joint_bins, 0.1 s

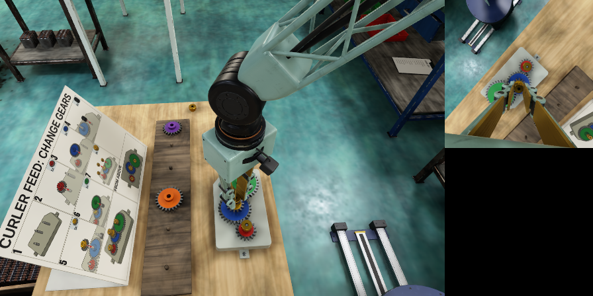R joints 25 43 98 0 39 -150, 757 -347 100, 0 0 -100, 82 57 0, 25. Torso joints 155. Base. Camera 808 -12 719, -3 -62 -78, -100 6 -1

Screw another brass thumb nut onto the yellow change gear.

128 128 128 128 128 161 24 128 128 128 128
